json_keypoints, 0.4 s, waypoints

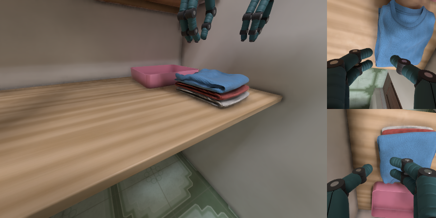R 611 -256 989, 8 3 -100, -65 76 -3, 29, tips 0 -24 146, 12 22 147, -12 22 146. L 543 -77 986, 12 -12 -98, 67 -73 17, 30, tips 0 24 145, 12 -23 146, -12 -23 146. Base. Head 2 28. Camera 189 3 950, 88 3 -47, 3 -100 0
{"right": {"points": [600.8, -259.8, 1108.6, 626.9, -275.1, 989.9, 595.0, -237.6, 988.3], "thumb": [0.0, -24.2, 145.8], "index": [11.5, 22.1, 146.6], "middle": [-11.5, 22.4, 146.3]}, "left": {"points": [528.5, -62.3, 1104.5, 559.7, -95.2, 990.7, 526.7, -59.3, 982.0], "thumb": [0.0, 23.8, 145.5], "index": [11.5, -23.0, 146.4], "middle": [-11.5, -22.8, 146.4]}, "base": [0.0, 0.0, 0.000], "head": [0.034, 0.489]}

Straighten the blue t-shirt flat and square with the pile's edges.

{"right": {"points": [595.1, -261.5, 1095.5, 628.9, -284.6, 977.0, 582.0, -229.8, 975.0], "thumb": [0.0, -35.2, 145.8], "index": [11.5, 34.1, 146.6], "middle": [-11.5, 34.4, 146.3]}, "left": {"points": [525.0, -69.6, 1093.1, 567.6, -112.4, 983.1, 517.8, -61.1, 968.1], "thumb": [0.0, 35.8, 145.5], "index": [11.5, -34.2, 146.4], "middle": [-11.5, -34.6, 146.4]}, "head": [0.033, 0.489]}
